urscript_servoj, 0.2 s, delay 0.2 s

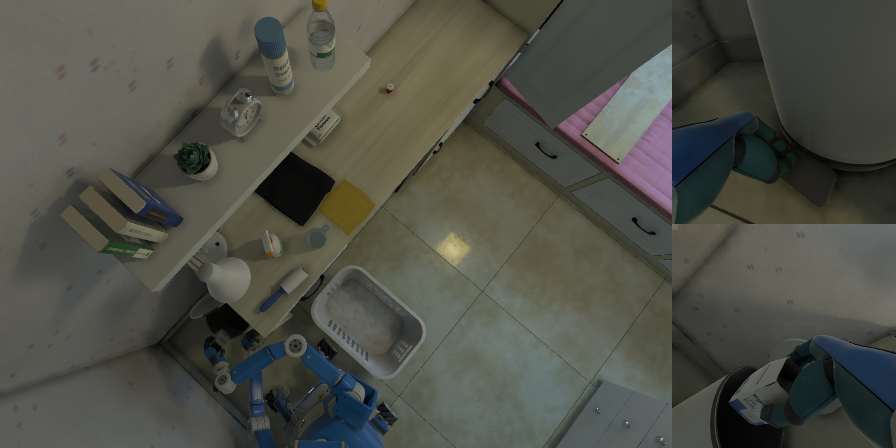R joints 88 16 -64 78 32 -93 67, 659 97 503, 29 -20 -94, 96 5 28, 56, tips 15 12 124, 21 83 125, 4 83 126. L joints 26 13 -42 62 2 -50 104, 604 62 27, 15 -47 -87, -72 -66 24, 0, tips 15 -46 122, 21 -49 124, 5 -42 121. Torso joints 19. Base. Camera 482 -496 2279, 11 -11 -99, -69 -72 0
servoj([1.5445, 0.2859, -1.1149, 1.3668, 0.5582, -1.6216, 1.1692]) # right
rq_move(105) # right
set_thumb([0.015, 0.012, 0.124]) # right
set_index([0.021, 0.083, 0.125]) # right
set_middle([0.004, 0.083, 0.126]) # right
servoj([0.4576, 0.2212, -0.7354, 1.0849, 0.0300, -0.8787, 1.8078]) # left
rq_move(255) # left
set_thumb([0.015, -0.046, 0.122]) # left
set_index([0.021, -0.049, 0.124]) # left
set_middle([0.005, -0.042, 0.121]) # left
set_torso([0.019])
set_base([0.000, 0.000, 0.0000])

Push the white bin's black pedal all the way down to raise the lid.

servoj([1.4994, 0.3223, -1.1514, 1.2803, 0.5167, -1.5374, 1.1190]) # right
rq_move(145) # right
set_thumb([0.017, 0.025, 0.123]) # right
set_index([0.022, 0.075, 0.125]) # right
set_middle([0.004, 0.077, 0.124]) # right
servoj([0.4620, 0.2013, -0.7432, 1.0264, 0.0301, -0.8548, 1.8098]) # left
set_thumb([0.020, -0.075, 0.105]) # left
set_index([0.019, -0.029, 0.112]) # left
set_middle([0.005, -0.039, 0.118]) # left
set_torso([0.018])
